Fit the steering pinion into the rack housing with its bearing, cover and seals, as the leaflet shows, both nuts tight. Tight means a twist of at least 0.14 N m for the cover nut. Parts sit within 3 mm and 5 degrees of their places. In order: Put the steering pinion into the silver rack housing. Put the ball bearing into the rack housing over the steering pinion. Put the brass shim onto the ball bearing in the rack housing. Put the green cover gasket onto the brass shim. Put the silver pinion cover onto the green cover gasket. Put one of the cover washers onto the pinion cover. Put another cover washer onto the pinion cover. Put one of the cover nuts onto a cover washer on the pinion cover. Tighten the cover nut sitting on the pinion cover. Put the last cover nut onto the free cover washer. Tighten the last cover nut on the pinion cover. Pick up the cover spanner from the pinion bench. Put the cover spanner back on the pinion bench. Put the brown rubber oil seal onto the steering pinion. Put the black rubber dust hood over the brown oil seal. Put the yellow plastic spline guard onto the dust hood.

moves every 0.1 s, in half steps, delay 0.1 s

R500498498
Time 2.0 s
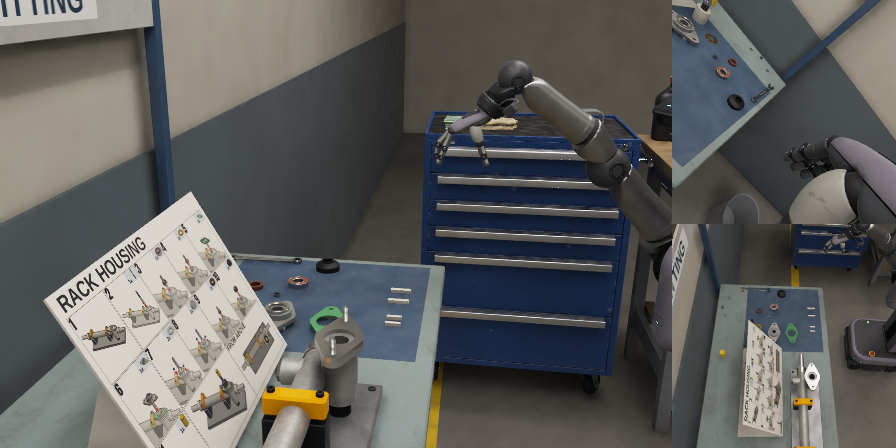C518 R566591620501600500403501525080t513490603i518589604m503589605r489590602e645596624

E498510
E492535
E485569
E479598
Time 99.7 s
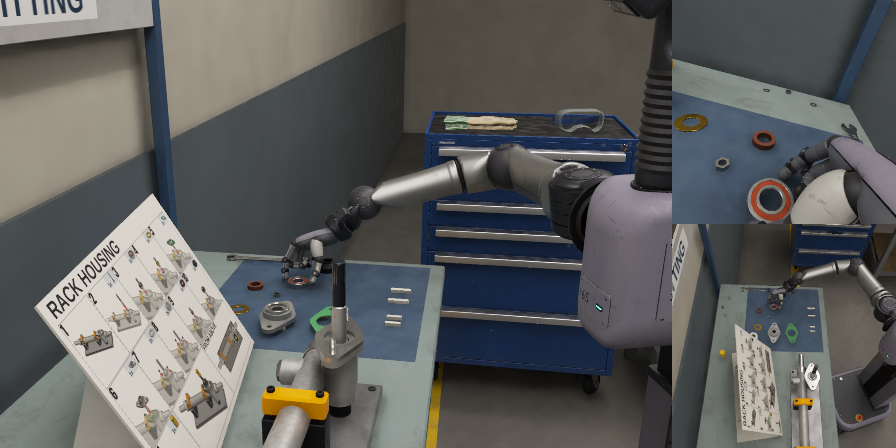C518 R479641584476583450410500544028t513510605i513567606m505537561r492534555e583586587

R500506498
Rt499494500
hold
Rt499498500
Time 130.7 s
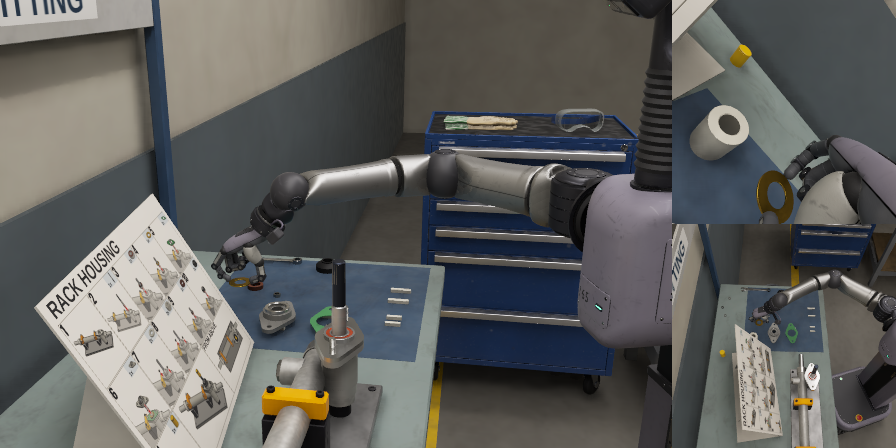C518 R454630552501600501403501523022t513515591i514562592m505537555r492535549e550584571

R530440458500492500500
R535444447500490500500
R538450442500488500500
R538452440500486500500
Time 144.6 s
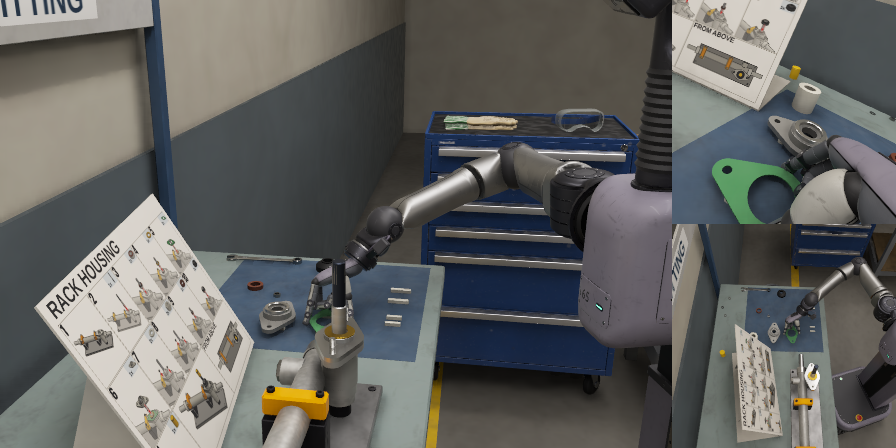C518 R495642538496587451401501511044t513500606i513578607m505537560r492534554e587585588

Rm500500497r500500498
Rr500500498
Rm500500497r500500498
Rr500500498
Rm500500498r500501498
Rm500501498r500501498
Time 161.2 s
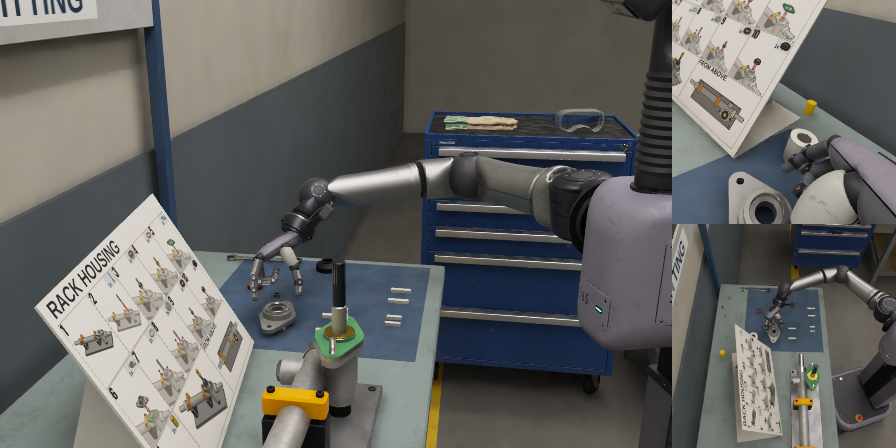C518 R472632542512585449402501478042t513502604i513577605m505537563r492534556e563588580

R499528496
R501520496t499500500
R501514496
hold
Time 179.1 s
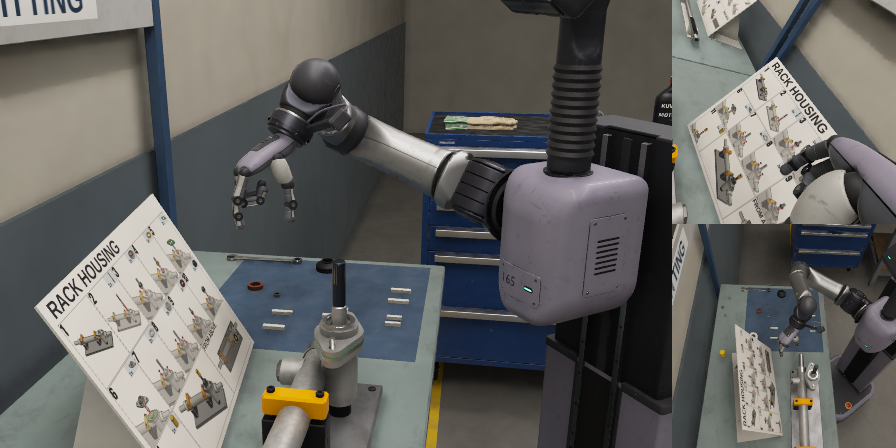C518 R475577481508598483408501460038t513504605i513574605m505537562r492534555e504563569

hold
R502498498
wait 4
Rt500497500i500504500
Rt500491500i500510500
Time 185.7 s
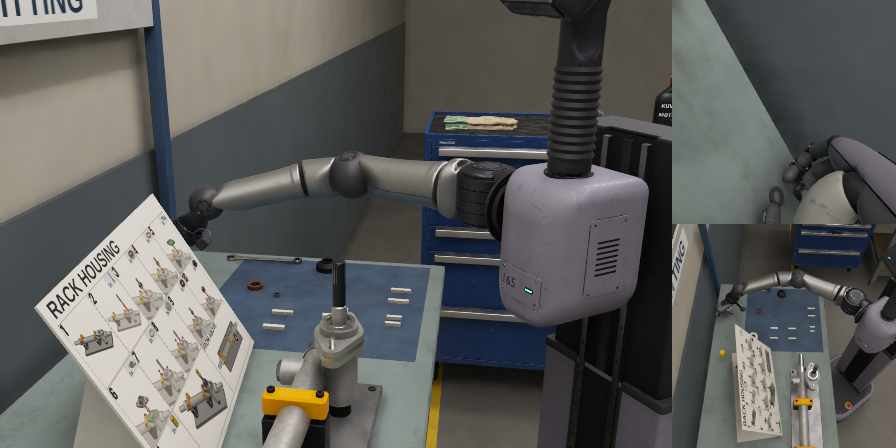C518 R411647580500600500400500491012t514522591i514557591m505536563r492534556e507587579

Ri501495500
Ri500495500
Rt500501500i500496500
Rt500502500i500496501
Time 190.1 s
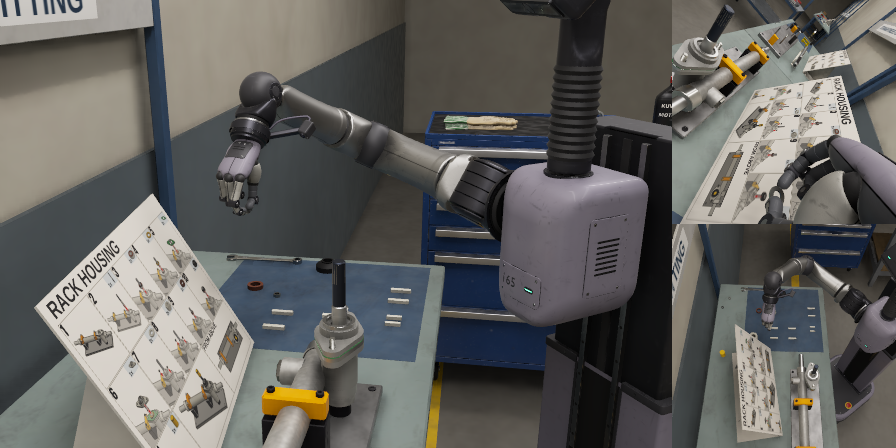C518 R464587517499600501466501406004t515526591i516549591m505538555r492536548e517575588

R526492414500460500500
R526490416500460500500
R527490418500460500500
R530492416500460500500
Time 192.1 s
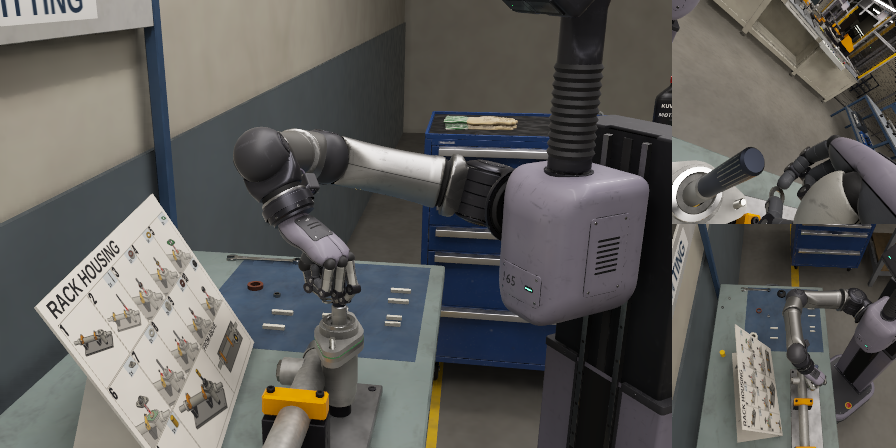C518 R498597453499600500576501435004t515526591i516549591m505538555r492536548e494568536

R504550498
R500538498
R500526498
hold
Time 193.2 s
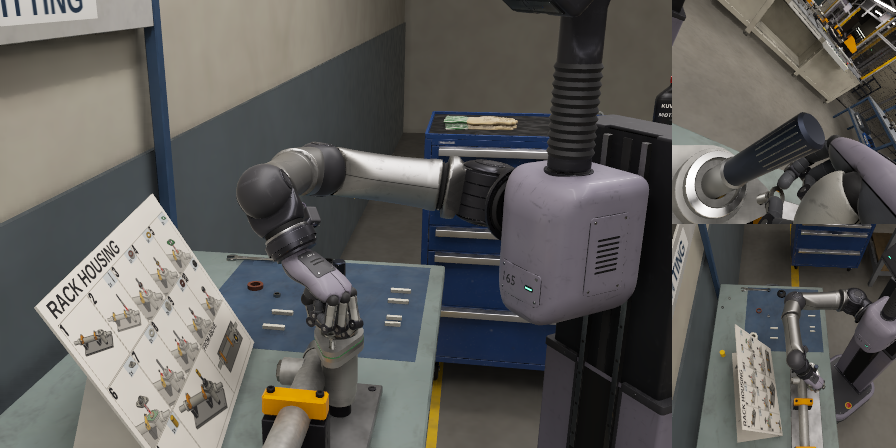C518 R499607453499600500577500436004t515526591i516549591m505538555r492536548e492574537

R502504502
R502504500
R502504498
R502506498
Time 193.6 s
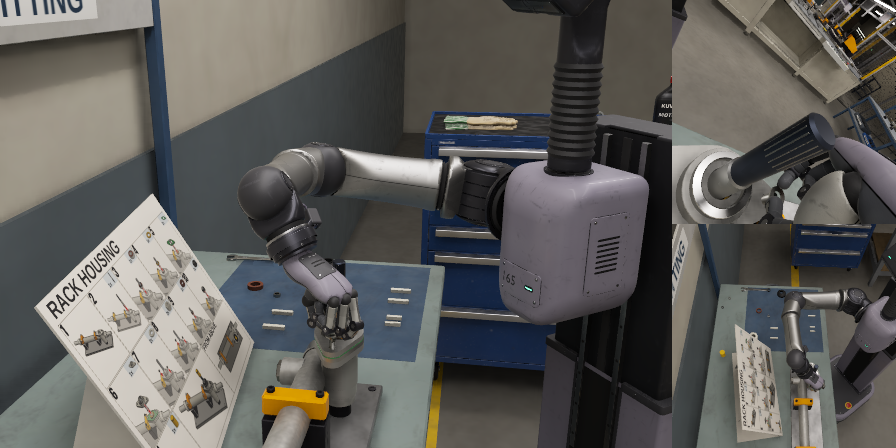C518 R499608453499600500577500436004t515526591i516549591m505538555r492536548e492574537

hold
R502504500
R502504500
R500506500
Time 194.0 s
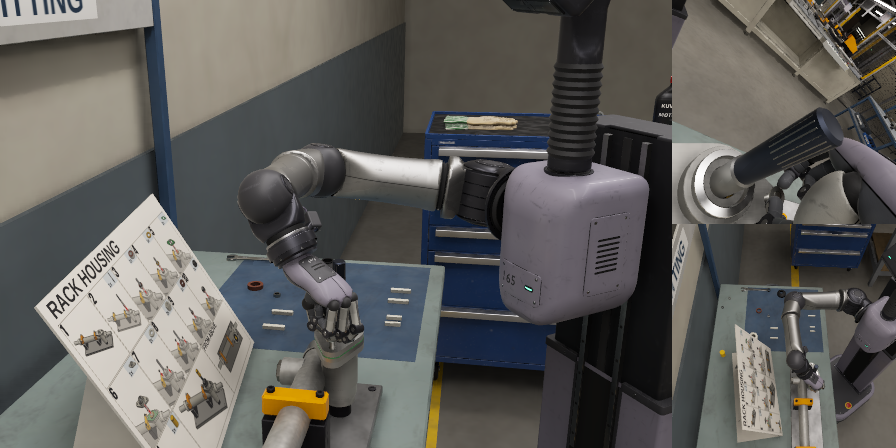C518 R499609453499600500577500436004t515526591i516549591m505538555r492536548e492574537

R500506500
R500506500
R502508500
R502508498
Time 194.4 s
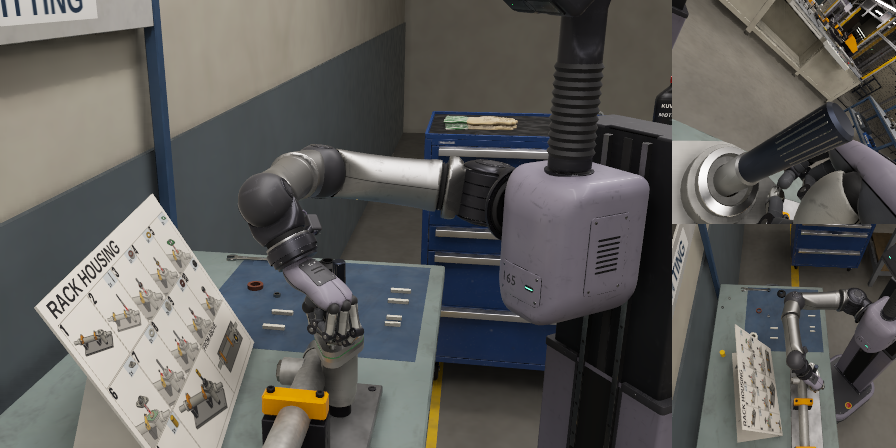C518 R499610453499600500577500436004t515526591i516549591m505538555r492536548e492575538

R502508498
hold
hold
hold
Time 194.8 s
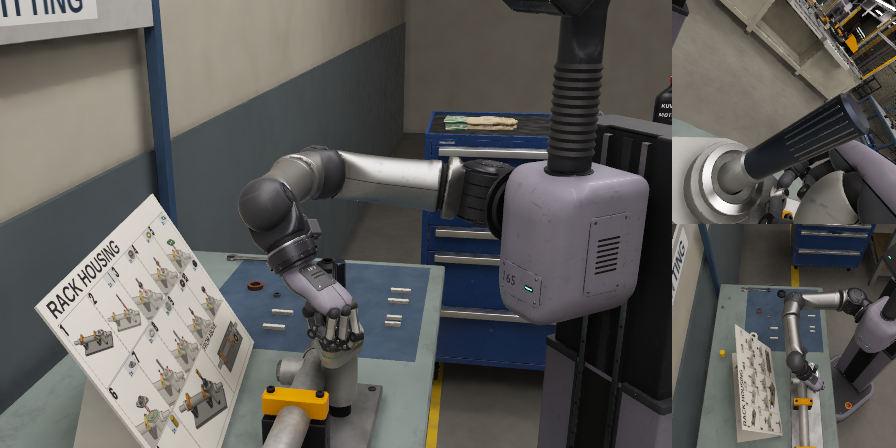C518 R499612453499600500576500436004t515526591i516549591m505538555r492536548e492575538

Rt500503499i500497499
Rt500501500i500499500
Rt500497501i500504501
Rt500495501i500506501
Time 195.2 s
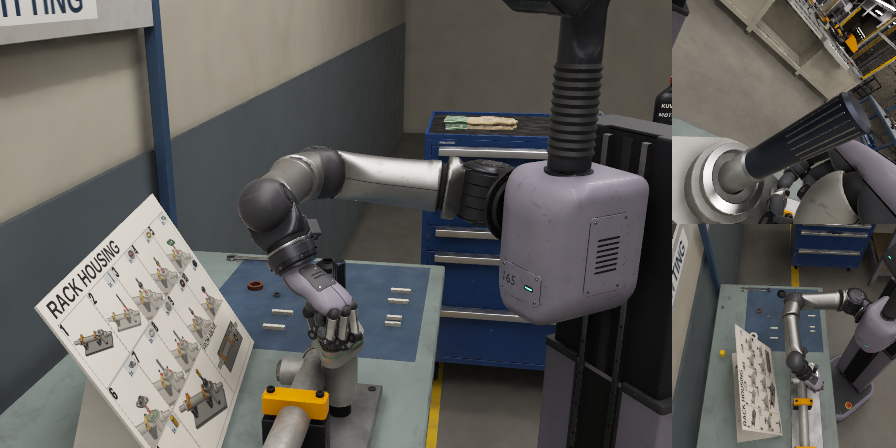C518 R499612453499600500576500436001t515528590i516547590m505538554r492536548e492575538

Rt500493501i499508501m500500501r500500501
Rt499495500i498509501m500499503r500499503
Ri499505500m500500505r500499504
Rm500500505r500499505
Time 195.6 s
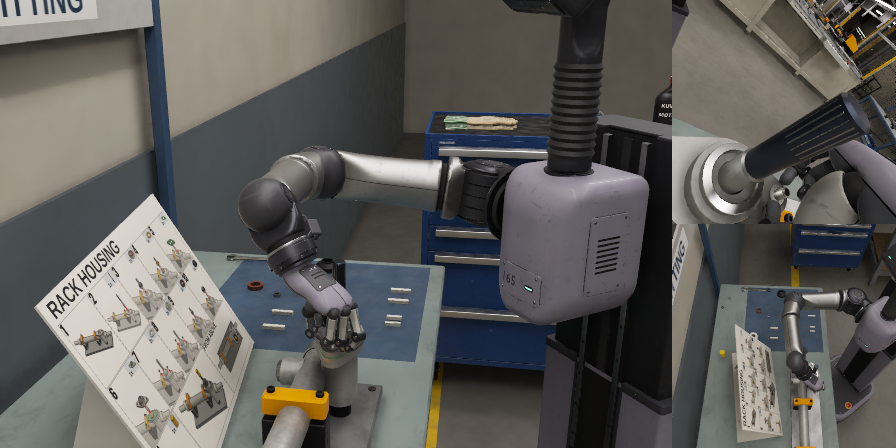C518 R499612453499600500576500436011t515522591i515555592m505537556r492535549e492575538

Rm500500504r500499504
Rm500499503r500499503
R502498498t500499500i500501500
R502492498m500500501r500500501
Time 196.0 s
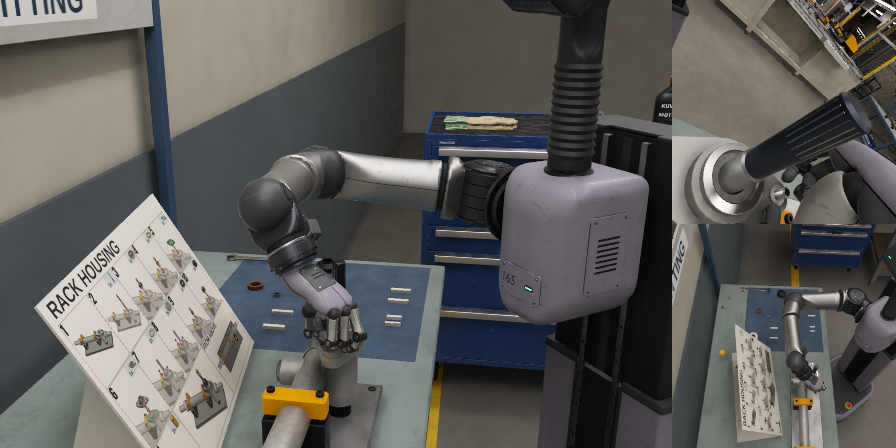C518 R499612453499600500577500436013t514521591i514558591m505536562r492534555e492575538

R504484498
R504476498
R504468498e501492494
R502454498
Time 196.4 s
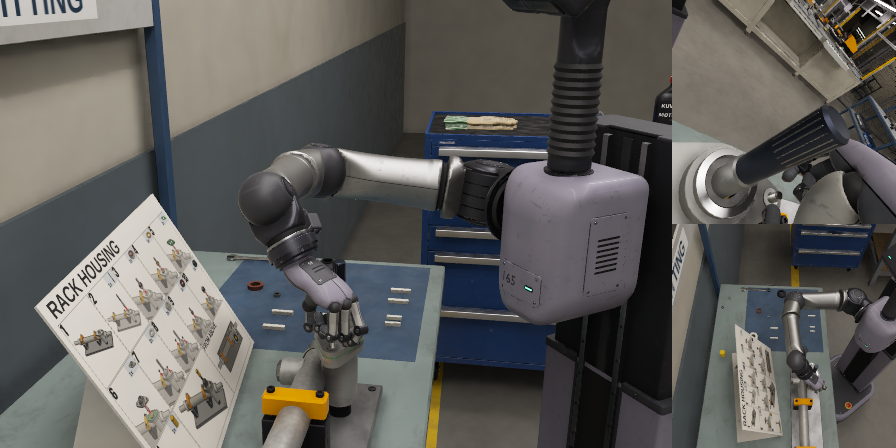C518 R499609453499600500577500436014t514520591i514558592m505537562r492534555e492574537

R502440500
R500424502
R493416505500504500500
R472420518500516500500
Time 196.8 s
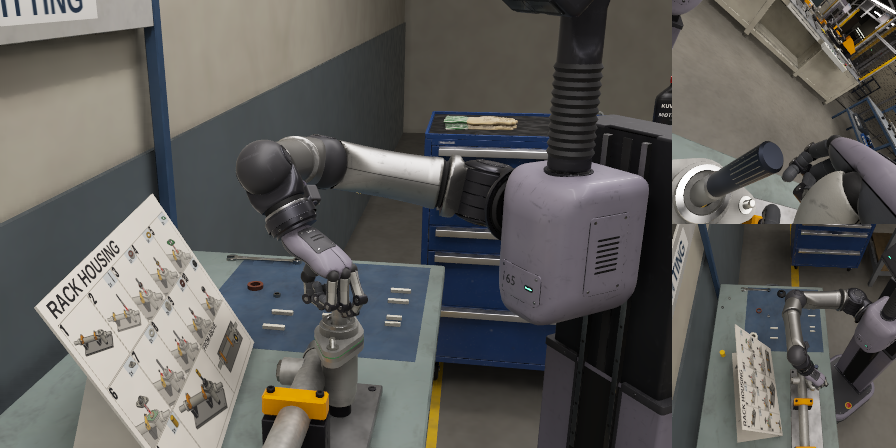C518 R499598454499600500576500435014t514520591i514558592m505537562r492534555e493570536

R453436530500526500500e508480525
R457460528500522500500
hold
hold
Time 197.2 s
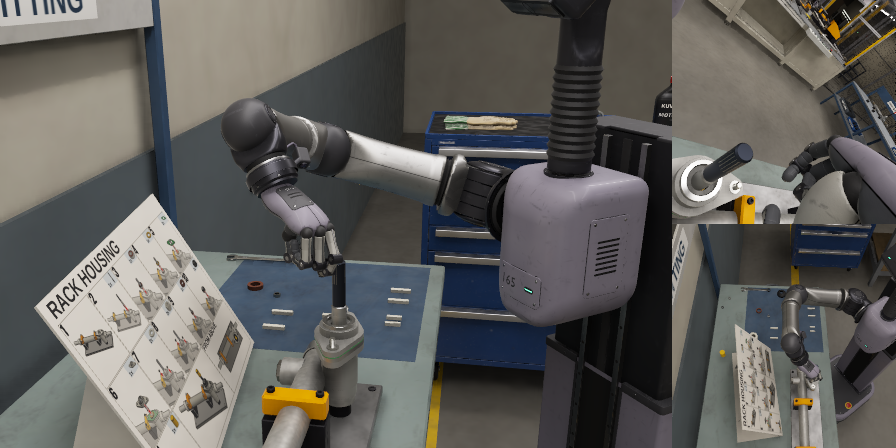C518 R492587458500600499568500426014t514520591i514558592m505537562r492534555e494566539

hold
hold
hold
R474482518500516500500
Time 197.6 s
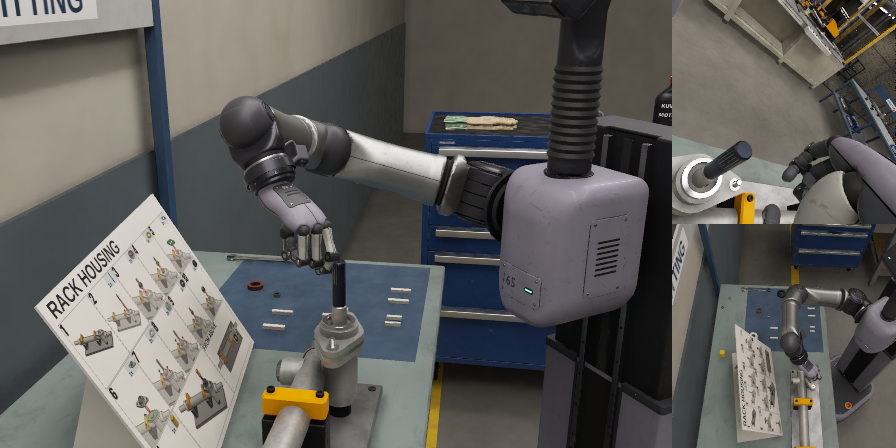C518 R491587458499600500567500426014t514520591i514558592m505537562r492534555e494566540

R448466538500530500500
R438468559500540502500
R449486572500542500500
R463498581502544500500
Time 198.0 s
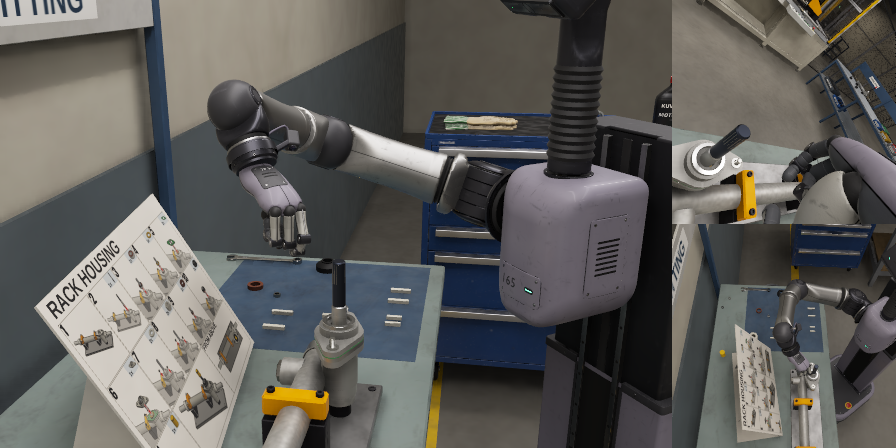C518 R483583465499600500553500415014t514520591i514558592m505537562r492534555e496564545

R472504584502544500500e520516588
R474506586500542500500
R474508584500542500500
R474508584500542500500
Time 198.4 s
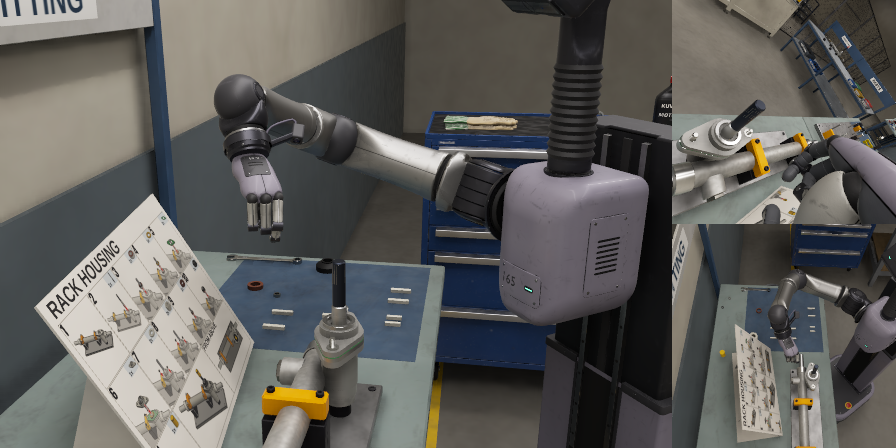C518 R477584480499600500528500404014t514520591i514558592m505537562r492534555e499566560

R476506584502542500500
R476506586500542500500
R474506586500542500500
R474508586500544500500
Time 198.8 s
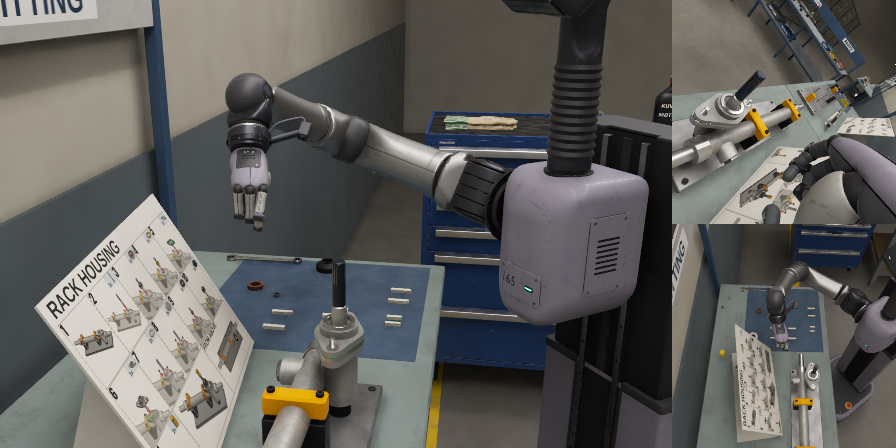C518 R472585496499600500501500400014t514520591i514558592m505537562r492534555e506569574

R474506584502544500500
R472506584502542500500
R470506584502542500500
R468510585500542500500
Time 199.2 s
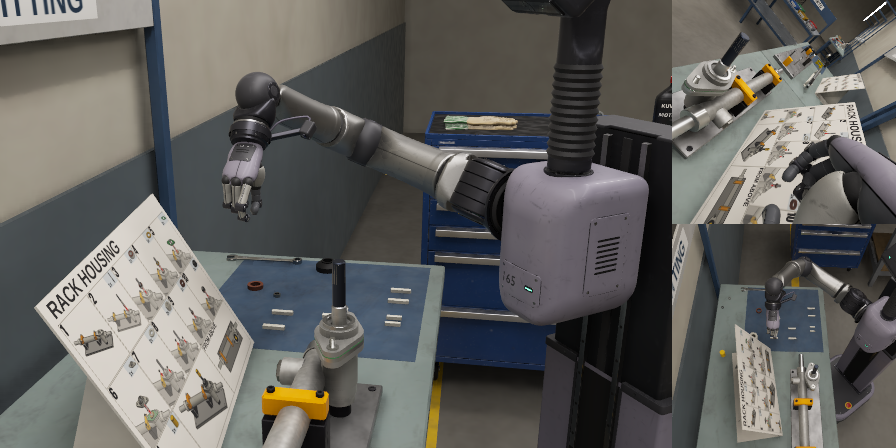C518 R466587512500600500474500403014t514520591i514558592m505537562r492534555e514573584

R470512586500542500500
R472512584500542500500
R475512582502542500500
R470518584502544500500
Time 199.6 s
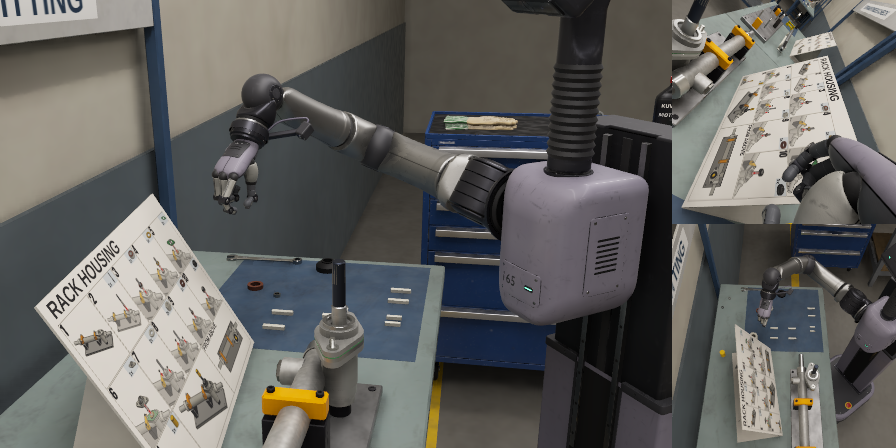C518 R460589527500600500449500414014t514520591i514558592m505537562r492534555e520577591

R464528587502544500500
R462536589500544500500
R462540589500542500500
R462542589502542500500
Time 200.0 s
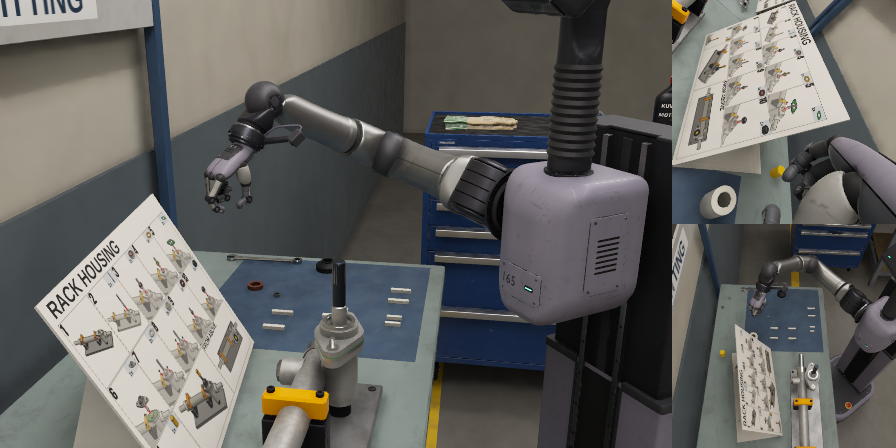C518 R453594544500600500428500431014t514520591i514558592m505537562r492534555e526581595

R460542591502542502500
R460540593502542502500
R460542593500544500500
R460544591500544500500
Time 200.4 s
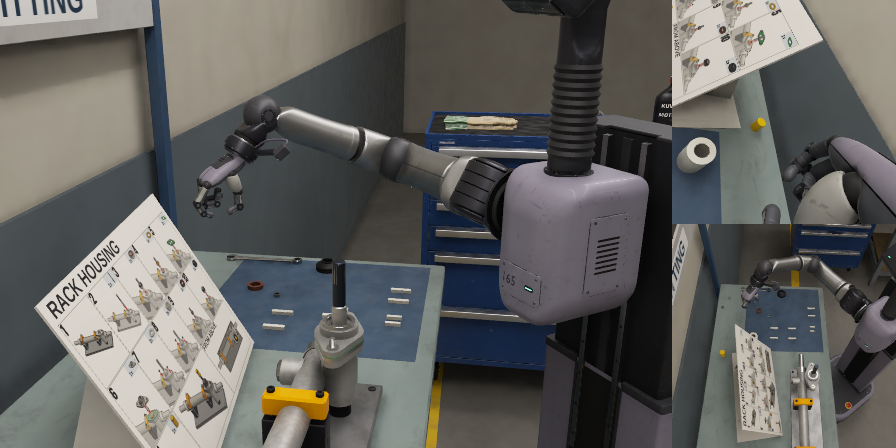C518 R446602561500600501412500453014t514520591i514558592m505537562r492534555e530584597

R458546589502542500500
R460546589502542500500
R460542587502542502500
R462542587502544502500
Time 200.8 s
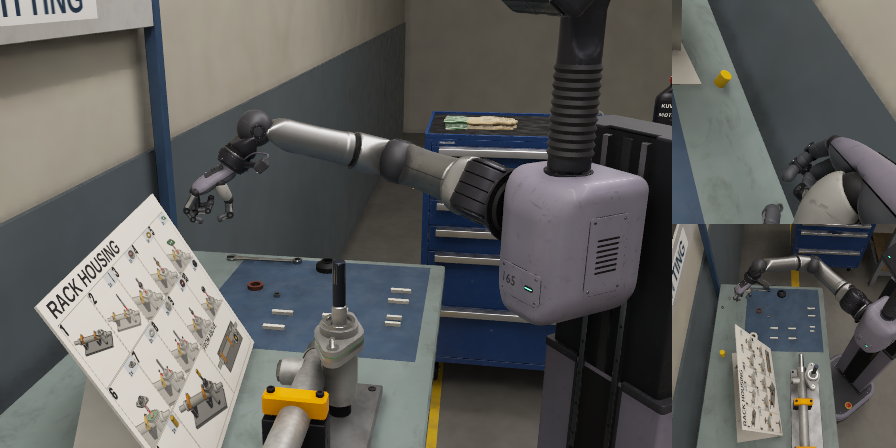C518 R438611577501600500402501478014t514520591i514558592m505537562r492534555e531585598

R464542585502544502500
R464542585500542500500
R462542583500540500500
R457554572500528500500
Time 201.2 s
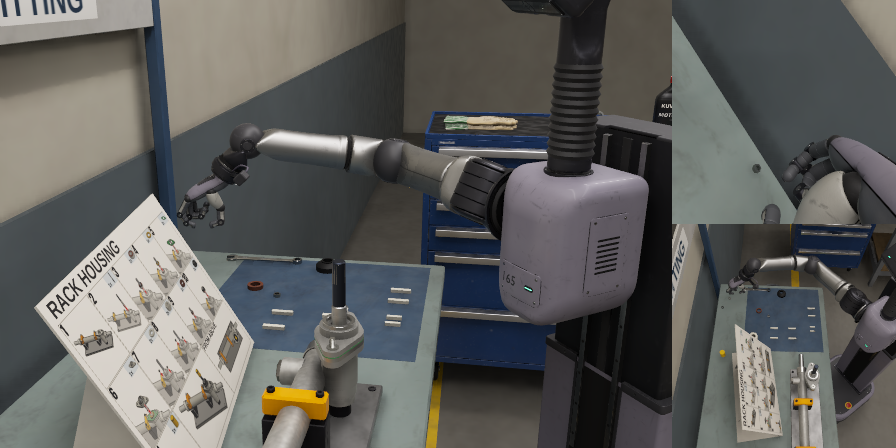C518 R430619594501600500400501505014t514520591i514558592m505537562r492534555e529585597

R454568560502516500500
R457574548
R462568541502502502500
R473560528
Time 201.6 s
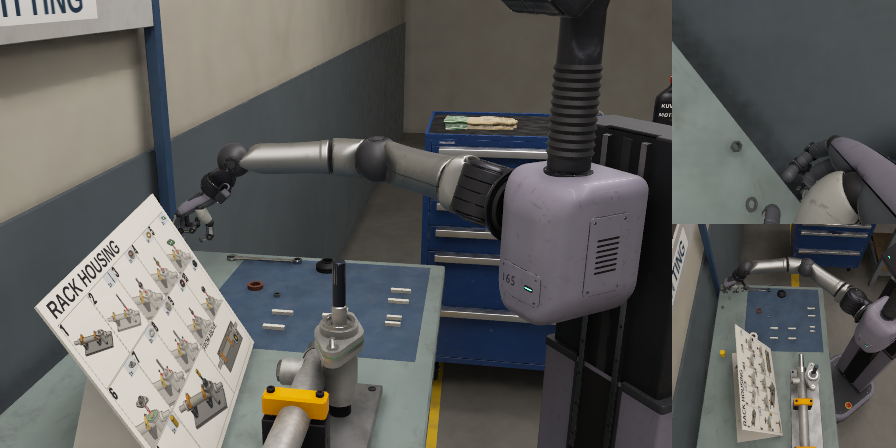C518 R422631605502600500401502515014t514520591i514558592m505537562r492534555e520583591

R487554515
R496544504
R502532500
R502518498
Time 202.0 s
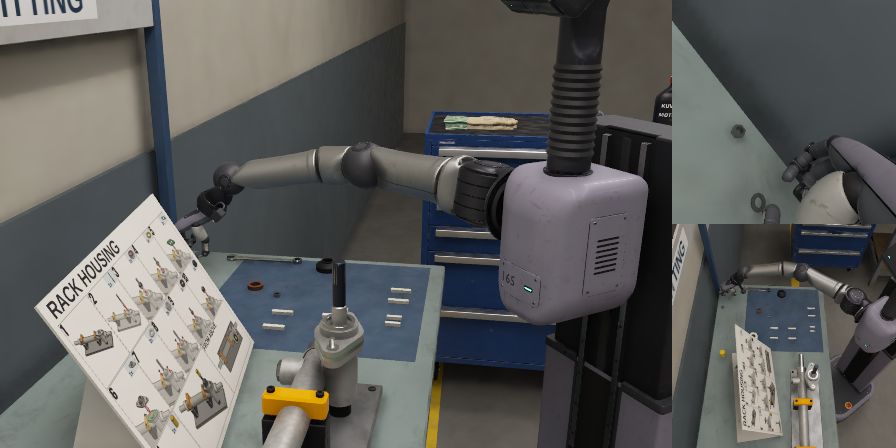C518 R419641608501600500401501515014t514520591i514558592m505537562r492534555e514584586

hold
hold
R502498496
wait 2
R504504498
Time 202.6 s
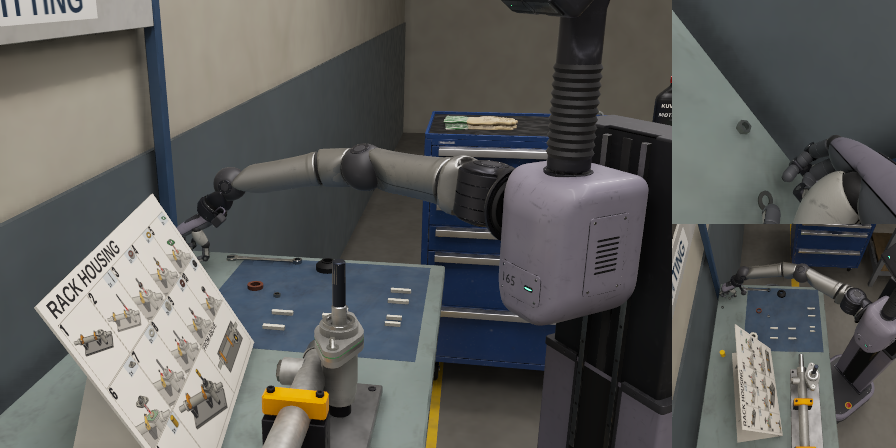C518 R419643608501600500401500515014t514520591i514558592m505537562r492534555e514585586

R504510496
R504516496
R502516496
R502512498
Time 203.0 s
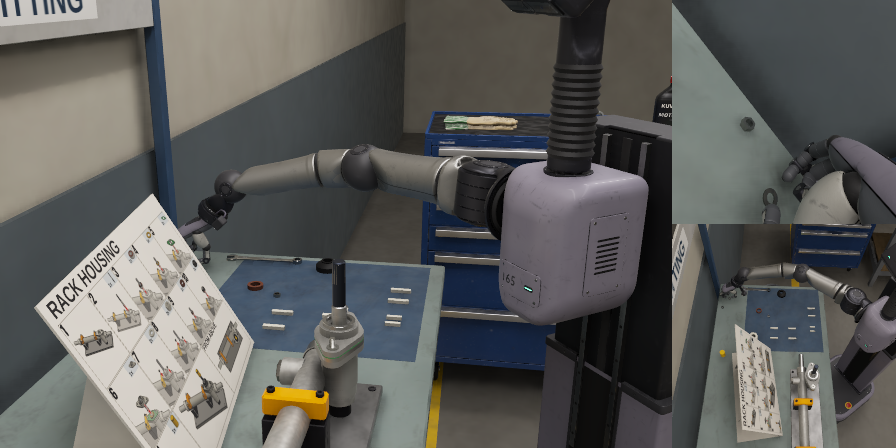C518 R420645608501600500401501515014t514520591i514558592m505537562r492534555e514586586

R502506498
R504502498
hold
Rt501504499i500496500
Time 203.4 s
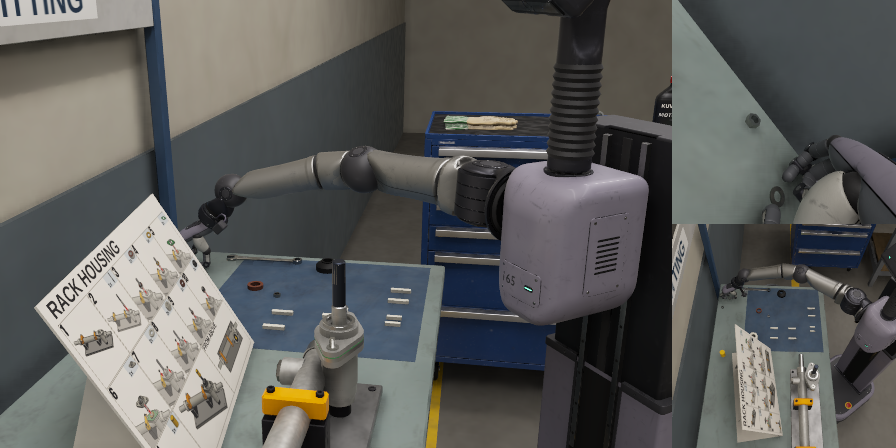C518 R420646608500600500401500515014t514520591i514558591m505537562r492534555e513586585

Rt501505500
Ri500495501
Ri500496501
Ri501496501
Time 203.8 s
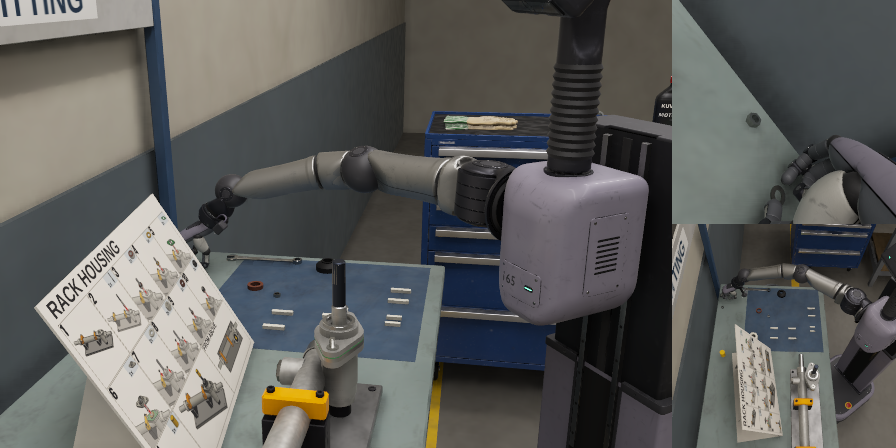C518 R420647608500600500401500515008t515524591i515555591m505537562r492534555e513586586

Rt500502500i501495500
Rt500502500i501495500
Rt500503500i500495500
Rt500499499i500499499
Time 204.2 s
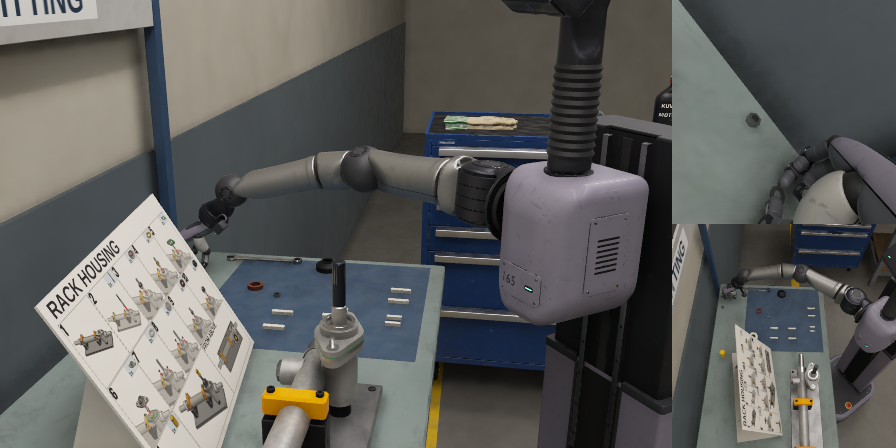C518 R420646608500600500401500515004t515526591i516550592m505537562r492534555e513586586

R502494498t500502498i500497498m500500498r500500499
R502486496t500503498m500500497r500500497
R502478496i500497499
R503474494t500504499i500496499m500500497
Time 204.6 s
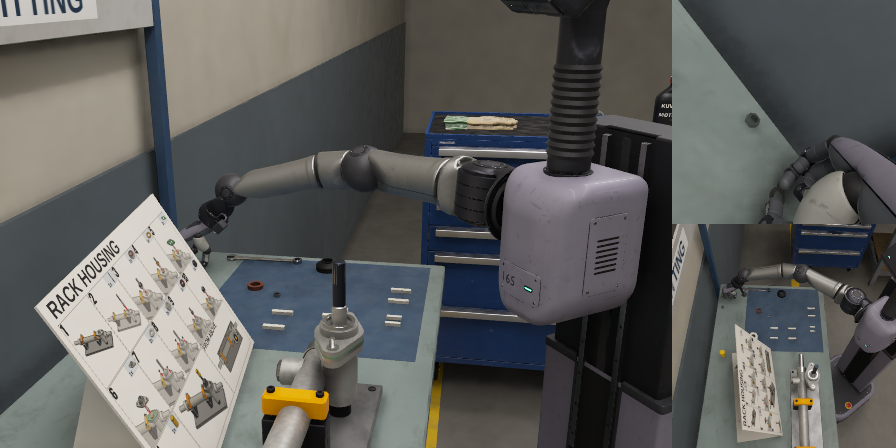C518 R420646608501600500401501515004t515526590i515549591m505537561r492534554e514586586

R502476498t500505498i501496498r500500498
R502478500m500500497r500500498
R502484500i501495498r500500498
hold
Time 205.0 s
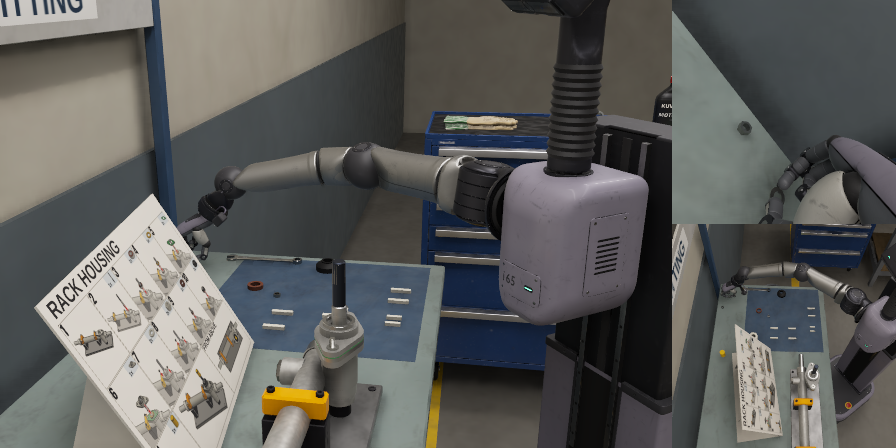C518 R420642608501600501401500515004t515526591i515549592m505537557r492534551e515585587

Rm500500498r500501498
hold
hold
R505490494
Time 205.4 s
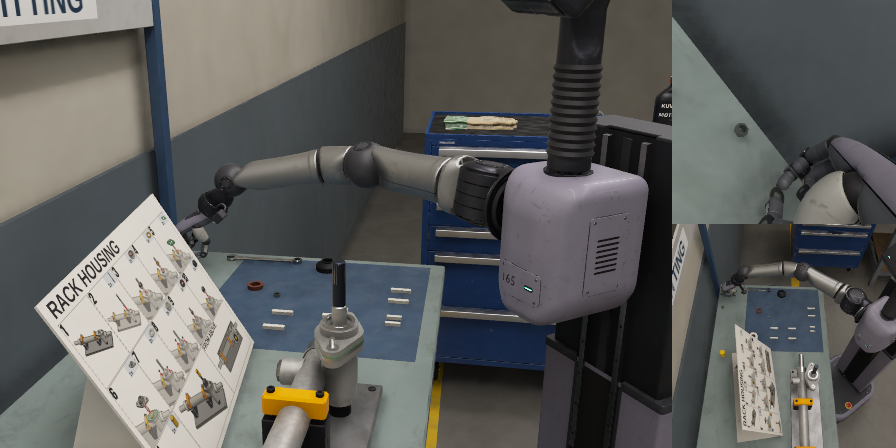C518 R420641608501600500401501515004t515526591i515549592m505537555r492535549e515584587

R509478491
R515464487
R520454482
R522444480
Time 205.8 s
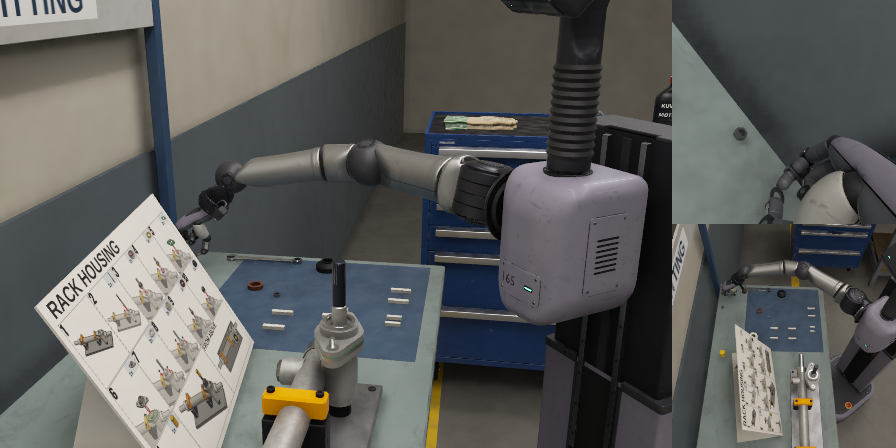C518 R421638607501600500401501515004t515526591i515549592m505537555r492535549e517583589

R524440474
R532440459500502500500
R542444439
R549452422500504500500
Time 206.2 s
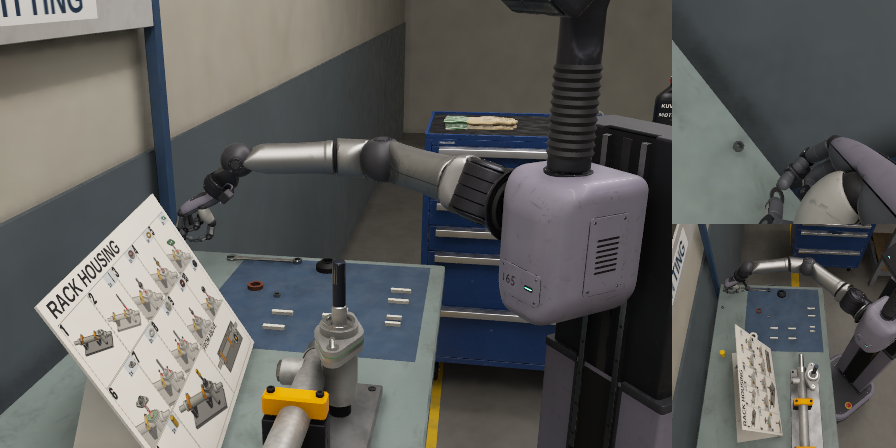C518 R425628602500600500401500516004t515526591i515549592m505537555r492535549e524583594

R552462408500504500500
R557470403500504498500
R561476399500504498500
R563476401500504498500
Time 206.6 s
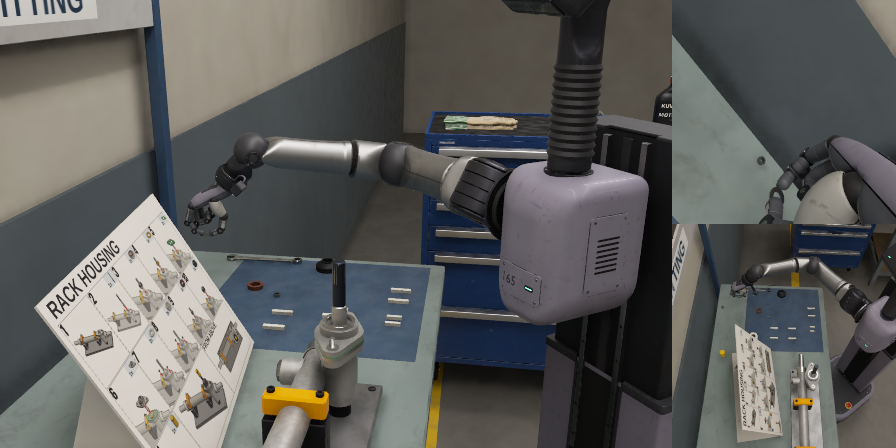C518 R434620587500600501402500518004t514526591i515549592m505537555r492535549e532587598

R563472403498506500500
R561472405
R561476407498504498500
R560478409500504498500
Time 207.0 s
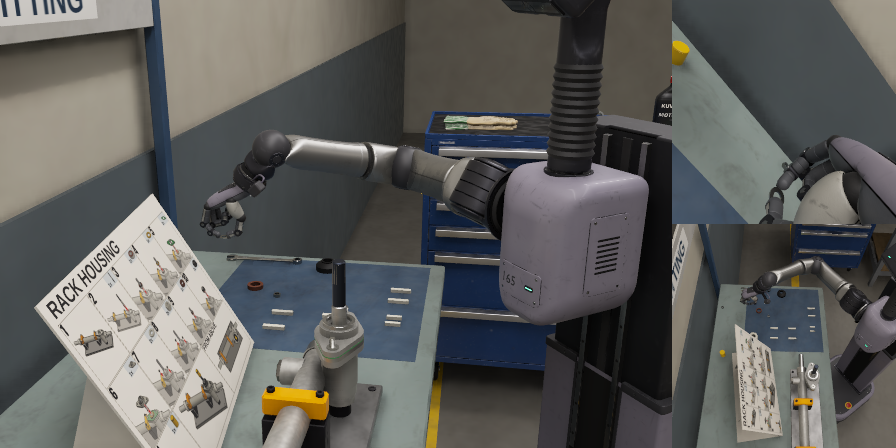C518 R446616570499600501402499521004t514526591i515549592m505537555r492535549e535589600

R558478411500504498500
R558478409500504498500
R558478409500504498500
R560474409500504498500
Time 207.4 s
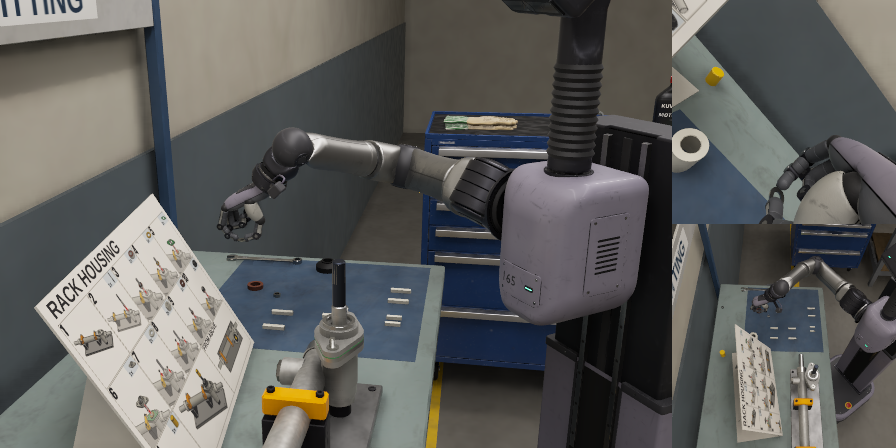C518 R456612554500600501403500524004t514526591i515549592m505537555r492535549e534588599

R560470409500504498500
R558470409500506498500
R558472409
R558474409498504500500
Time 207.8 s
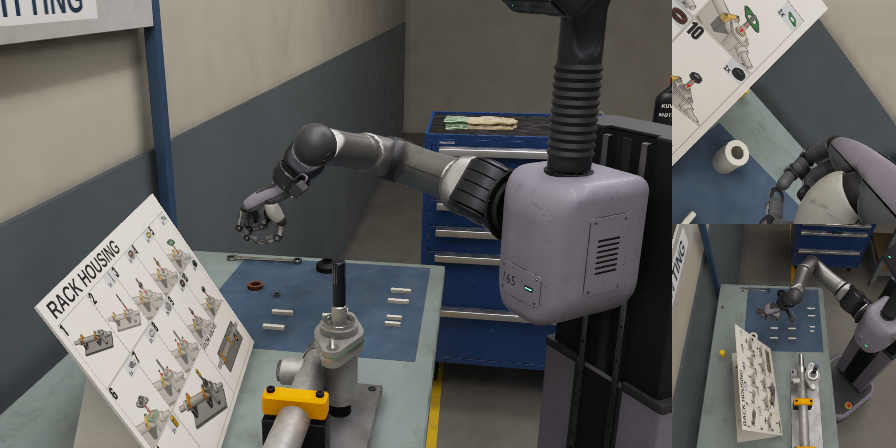C518 R467607537500600501404500527004t514526591i515549592m505537555r492535549e527583596

R561474407498504500500
R561476407500504500500e439448442
R561478405500504498500
R559476405500504498500e445430423
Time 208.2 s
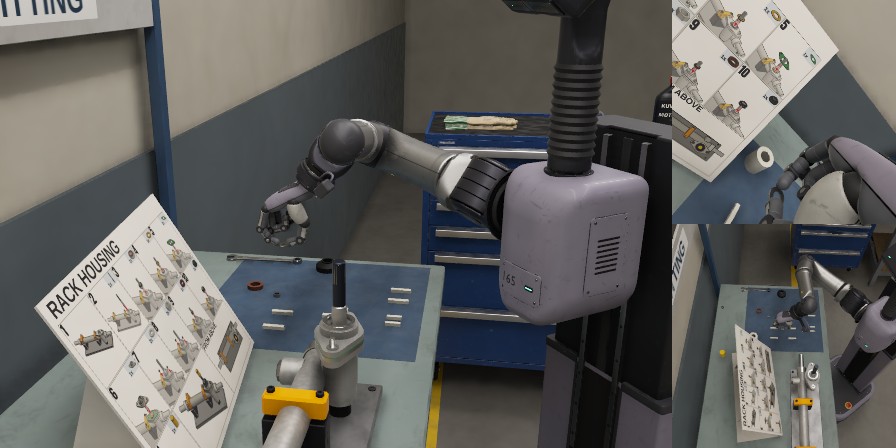C518 R478602521500600500405500530004t514526591i515549592m505537555r492535549e517573588

R559472405500504498500e462410414
R561470407500506500500e480394412
R562472409e496388407
R556482409500504500500e511388403
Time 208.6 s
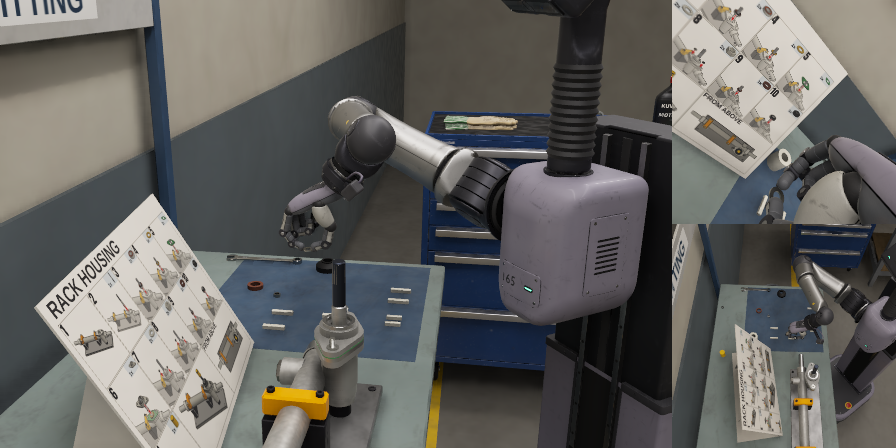C518 R489598504501600501405500533004t514526591i515549592m505537555r492535549e509558572

R549494406e521398396
R540506407t501505499i501495497m500501499r500501499
R534516411
R525526428498500500500
